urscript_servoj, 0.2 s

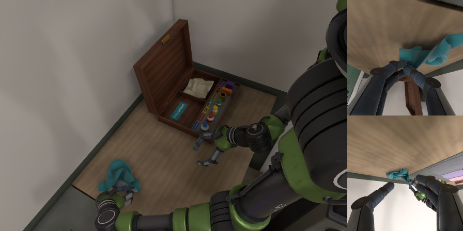R joints -67 -26 108 -60 -70 -33, 329 35 173, 53 52 -67, -70 71 0, 45, tips 0 -32 145, 12 30 146, -12 32 147. L joints 28 6 69 60 -58 148, 517 259 98, 7 -68 -73, 100 10 1, 0, tips 0 6 147, 12 -6 148, -12 -4 148. Torso joints 837. Base. Camera 173 450 983, 32 -52 -79, -87 -49 -3
servoj([-1.1712, -0.4508, 1.8883, -1.0477, -1.2144, -0.5785]) # right
rq_move(163) # right
set_thumb([0.000, -0.032, 0.145]) # right
set_index([0.012, 0.030, 0.146]) # right
set_middle([-0.012, 0.032, 0.147]) # right
servoj([0.4813, 0.1000, 1.2006, 1.0387, -1.0046, 2.5765]) # left
rq_move(255) # left
set_thumb([0.000, 0.006, 0.147]) # left
set_index([0.012, -0.006, 0.148]) # left
set_middle([-0.012, -0.004, 0.148]) # left
set_torso([0.837])
set_base([0.000, 0.000, 0.0000])

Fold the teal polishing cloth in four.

rq_move(164) # right
set_index([0.012, 0.031, 0.146]) # right
set_middle([-0.012, 0.031, 0.147]) # right
servoj([0.4703, 0.0931, 1.2696, 1.0039, -1.0826, 2.6019]) # left
set_thumb([0.000, -0.002, 0.144]) # left
set_index([0.012, -0.001, 0.145]) # left
set_middle([-0.012, 0.003, 0.145]) # left
set_base([0.000, 0.000, 0.0001])
